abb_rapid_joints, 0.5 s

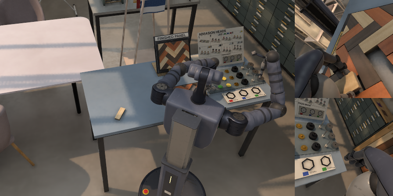R joints 78 36 -31 98 52 -115 33, 572 -255 361, 0 0 -100, 100 0 0, 96, tips 15 -12 123, 21 106 124, 4 106 125, -13 107 122, -28 104 102. L joints 80 5 -90 41 107 -111 -140, 548 82 51, -1 0 -100, 100 1 -1, 30, tips 15 -23 124, 24 -68 125, 7 -68 125, -10 -43 56, -22 -42 51. Torso joints 700. Base. Camera -1034 -210 1530, 63 29 -72, 47 -88 5
T_ROB_R: MoveAbsJ [78.1,36.4,-31.0,98.3,52.5,-114.8,33.1], vmax, fine, tool0;
T_ROB_R: g_MoveTo 96.0;
T_ROB_R: Set_thumb [15.0,-12.0,123.1];
T_ROB_R: Set_index [21.1,105.7,124.2];
T_ROB_R: Set_middle [4.0,106.2,125.3];
T_ROB_R: Set_ring [-12.5,106.7,121.6];
T_ROB_R: Set_little [-28.1,104.4,102.2];
T_ROB_L: MoveAbsJ [79.7,5.3,-89.8,41.2,107.1,-111.5,-140.4], vmax, fine, tool0;
T_ROB_L: g_MoveTo 30.4;
T_ROB_L: Set_thumb [15.1,-22.9,124.1];
T_ROB_L: Set_index [23.8,-68.2,125.2];
T_ROB_L: Set_middle [6.8,-68.4,125.4];
T_ROB_L: Set_ring [-9.9,-43.4,55.6];
T_ROB_L: Set_little [-22.0,-42.1,50.7];
Set_torso [700.4];
Set_base [0.0,0.0,0.0];

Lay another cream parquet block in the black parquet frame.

T_ROB_R: Set_thumb [14.9,-11.9,123.1];
T_ROB_L: MoveAbsJ [79.7,4.9,-90.1,40.7,106.5,-111.2,-141.0], vmax, fine, tool0;
T_ROB_L: g_MoveTo 15.9;
T_ROB_L: Set_thumb [16.2,-39.5,120.4];
T_ROB_L: Set_index [22.7,-59.6,123.1];
T_ROB_L: Set_middle [6.0,-59.6,122.1];
T_ROB_L: Set_ring [-10.1,-43.7,55.4];
T_ROB_L: Set_little [-21.7,-42.1,50.7];
